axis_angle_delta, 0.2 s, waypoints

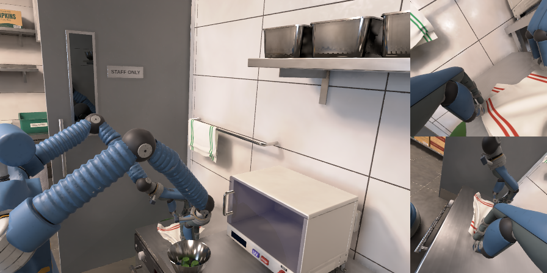R 693 -152 28, -3 -9 -100, 25 96 -10, 4, tips 27 60 198, 37 91 200, 7 90 199, -22 91 194. L 813 114 33, 29 -4 -96, -95 14 -29, 5, tips 28 -60 198, 37 -91 200, 7 -91 200, -22 -91 194. Camera 90 -1157 859, 54 81 -23, 84 -54 4

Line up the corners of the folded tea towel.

right position: 0.0 -0.1 -0.2; rotation: -0.98 0.19 0.06 0.4; gripper: 0.4; thumb: -0.1 0.0 0.0; index: 0.0 -0.1 0.0; middle: 0.0 0.0 0.0; ring: 0.0 0.0 0.0
left position: 0.0 0.2 -0.2; rotation: 0.81 -0.52 0.26 0.2; gripper: 0.9; thumb: -0.3 0.4 0.1; index: 0.0 0.0 0.0; middle: 0.0 0.0 0.0
